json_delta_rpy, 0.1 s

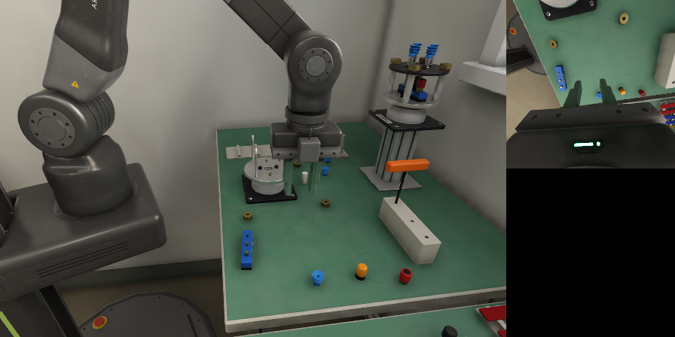R 402 -256 955, 0 1 -100, 90 -44 0, 34. Base. Camera 119 -612 1259, 40 76 -51, 88 -47 -1

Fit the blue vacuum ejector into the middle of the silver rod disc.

{"arm": {"position": {"x": -22.1, "y": 5.0, "z": -12.3}, "rotation": {"roll": -0.2, "pitch": -0.1, "yaw": -0.6}}}
